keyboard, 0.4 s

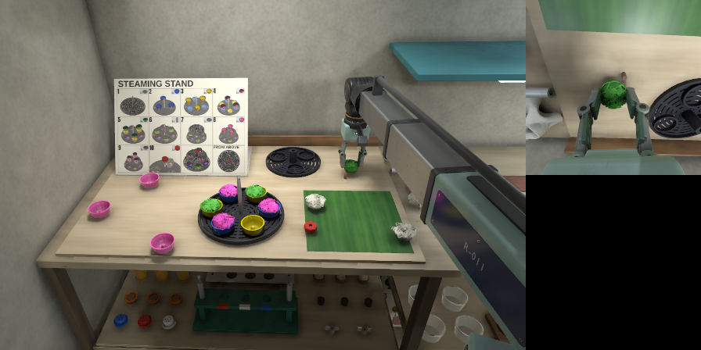R 255 601 983, 0 100 0, -100 0 -2, 41. Base. Camera 1456, -1 55 84, 100 3 0

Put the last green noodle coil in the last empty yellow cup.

> a41 r57 s33 e5 x4
